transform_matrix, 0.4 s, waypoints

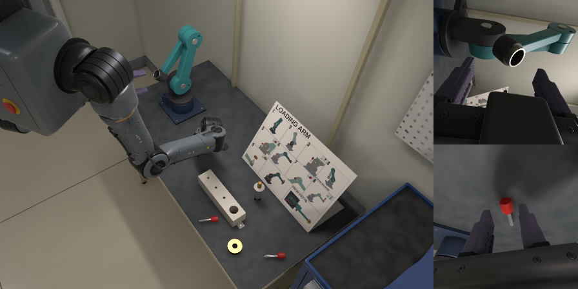R 412 -276 59, 19 35 -92, -98 -1 -21, 38. L 497 40 220, 78 -63 -6, 1 -7 100, 88. Base. Camera -414 -753 1264, 56 27 -79, 44 -90 0
right matrix: 0.081 -0.978 0.192 0.412 -0.938 -0.009 0.346 -0.276 -0.336 -0.208 -0.918 0.059; gripper: 0.038
left matrix: 0.629 0.015 0.777 0.497 0.776 -0.075 -0.627 0.040 0.049 0.997 -0.058 0.220; gripper: 0.088
base: 0.000 0.000 0.000

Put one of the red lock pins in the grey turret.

right matrix: 0.108 -0.977 0.184 0.419 -0.936 -0.038 0.351 -0.262 -0.336 -0.210 -0.918 0.024
left matrix: 0.636 0.000 0.772 0.556 0.772 -0.004 -0.636 -0.005 0.004 1.000 -0.002 0.219
